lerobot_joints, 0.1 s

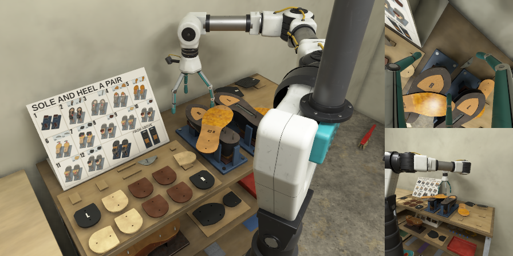R joints 85 68 -86 96 -93 88 -48, 501 -360 124, -1 0 -100, -25 -97 0, 159, tips 0 -87 199, 75 43 200, -73 43 200. Torso joints 362. Base. Camera -67 510 823, 42 -66 -62, -84 -54 0
{"j1.pos": 84.8, "j2.pos": 68.5, "j3.pos": -85.6, "j4.pos": 95.9, "j5.pos": -92.9, "j6.pos": 88.4, "j7.pos": -48.1, "grip.pos": 91, "thumb_x.pos": 0.0, "thumb_y.pos": -86.5, "thumb_z.pos": 199.4, "index_x.pos": 74.7, "index_y.pos": 43.3, "index_z.pos": 199.9, "middle_x.pos": -73.3, "middle_y.pos": 43.2, "middle_z.pos": 199.6, "t1.pos": 361.5, "forward.pos": 0.0, "left.pos": 0.0, "turn_left.pos": 0.0}

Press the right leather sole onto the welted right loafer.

{"j1.pos": 84.6, "j2.pos": 69.3, "j3.pos": -85.5, "j4.pos": 97.5, "j5.pos": -92.9, "j6.pos": 88.3, "j7.pos": -47.3, "grip.pos": 91, "thumb_x.pos": 0.0, "thumb_y.pos": -86.6, "thumb_z.pos": 199.4, "index_x.pos": 74.6, "index_y.pos": 43.3, "index_z.pos": 200.0, "middle_x.pos": -75.4, "middle_y.pos": 42.8, "middle_z.pos": 198.9, "t1.pos": 361.5, "forward.pos": 0.0, "left.pos": 0.0, "turn_left.pos": 0.0}
